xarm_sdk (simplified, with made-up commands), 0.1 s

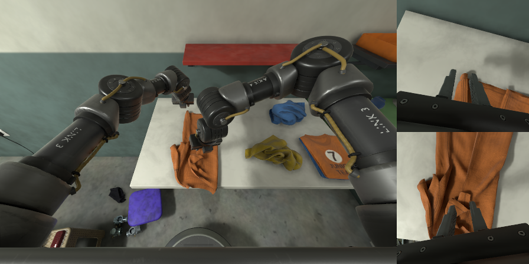R 480 -14 895, 34 13 -93, 25 -97 -4, 27. L 795 78 876, 57 0 -82, 0 -100 0, 28. Base. Head 0 49. Camera 128 0 1393, 66 0 -75, 0 -100 0
right.set_servo_cartesian([479.8, -13.9, 895.1, -177.4, -20.9, 13.6])
right.set_gripper_position(212)
left.set_servo_cartesian([794.9, 78.0, 876.3, -179.9, -34.5, 0.2])
left.set_gripper_position(219)
base.move(0.0, 0.0, 0.0)
head.move(-0.1, 48.7)

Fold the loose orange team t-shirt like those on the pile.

right.set_servo_cartesian([477.0, -15.0, 875.3, -178.9, -15.1, 7.1])
left.set_servo_cartesian([795.0, 78.0, 876.0, -179.9, -34.5, 0.2])
base.move(0.1, 0.0, 0.0)
